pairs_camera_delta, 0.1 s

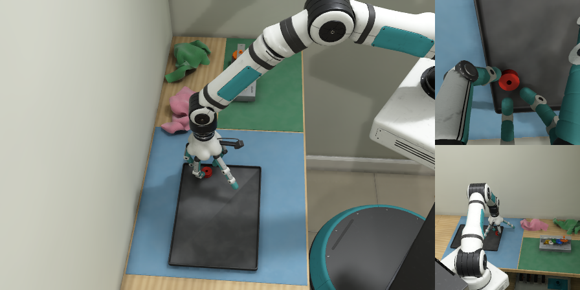R -33 63 1583, 3 63 77, -89 37 -27, 38, tips 0 -28 147, 113 -37 129, 16 22 146, -16 22 147, -112 -37 130. Camera 1307, -3 -63 -78

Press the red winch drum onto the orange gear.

position x=+0 y=+2 z=+0 rotation rx=+0.2 ry=+3.1 rz=+3.7 grip=+3 thumb thumb_x=+0 thumb_y=-1 thumb_z=+0 index index_x=+0 index_y=+0 index_z=+0 middle middle_x=+1 middle_y=+1 middle_z=+0 ring ring_x=-1 ring_y=+1 ring_z=+0 little little_x=+0 little_y=+0 little_z=+0
